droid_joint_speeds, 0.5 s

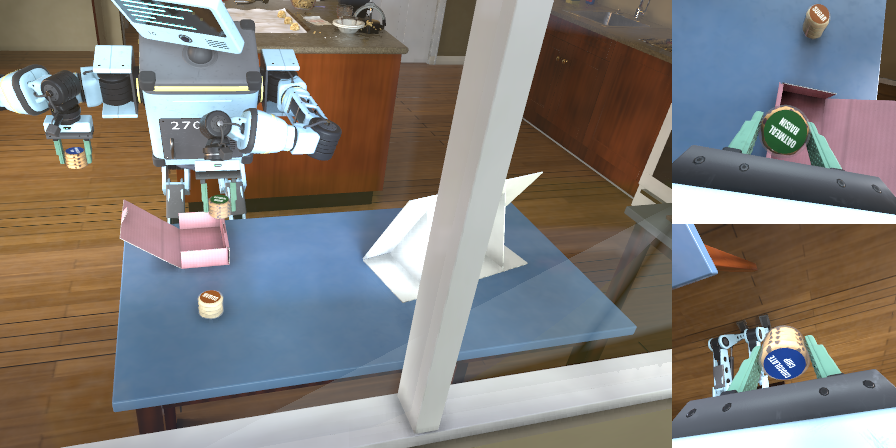R joints 106 82 -54 138 109 -108 59, 315 -348 156, -11 0 -99, -2 -100 0, 58. L joints 113 16 -74 101 56 -99 77, 563 20 125, 47 0 -88, -1 -100 0, 57. Torso joints 328. Base. Camera 1836 -43 882, -81 24 -53, 23 97 8

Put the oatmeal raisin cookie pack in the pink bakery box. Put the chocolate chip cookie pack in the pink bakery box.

[0.00, 0.00, 0.00, 0.00, 0.00, 0.00, 0.00, 0.49, -0.07, -0.30, -0.10, -0.45, -0.15, 0.17, -0.05, 0.50, 0.000, 0.000, 0.000, 0.000]
